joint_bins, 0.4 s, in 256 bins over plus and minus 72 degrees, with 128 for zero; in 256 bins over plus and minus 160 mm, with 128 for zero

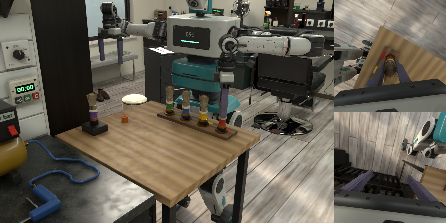R joints 115 100 -86 129 -74 115 -148, 256 -422 180, 0 0 -100, 0 100 0, 128. L joints 102 71 -97 123 96 -92 -6, 366 302 96, -1 -1 -100, 85 53 -1, 38. Torso joints 357. Base. Camera 1379 803 542, -74 -56 -37, -61 80 0

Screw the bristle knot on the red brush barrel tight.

129 127 129 127 129 129 128 255 128 128 129 128 129 127 47 69 125 128 128 128
